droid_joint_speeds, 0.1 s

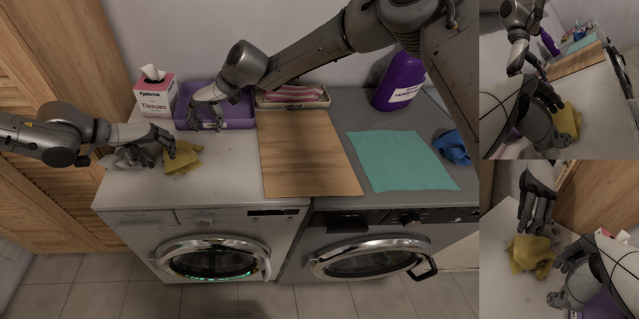R joints 106 27 -127 76 -2 23 108, 661 99 92, 0 0 -100, 22 98 0, 44, tips 14 21 134, 25 81 136, 6 81 135, -11 81 132. L joints 101 76 -133 126 82 8 4, 553 220 71, 8 -25 -97, -47 85 -25, 44, tips 14 -21 134, 25 -81 136, 6 -81 135, -11 -82 131. Torso joints 707. Base. Head 0 49. Camera 134 3 552, 66 0 -76, 0 -100 0

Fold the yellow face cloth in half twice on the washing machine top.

[-0.01, -0.02, -0.01, -0.02, 0.01, 0.00, 0.00, 0.58, 0.000, 0.000, 0.000, 0.000, 0.000, 0.000, 0.000, 0.000, 0.000, 0.000, 0.000, 0.000, -0.17, -0.31, -0.49, -0.55, -1.37, 1.18, 0.93, 0.59, 0.002, -0.012, 0.000, 0.000, 0.000, 0.000, 0.000, 0.000, 0.000, 0.000, 0.000, 0.000, 0.006, 0.000, 0.000, 0.00, 0.00, 0.00]
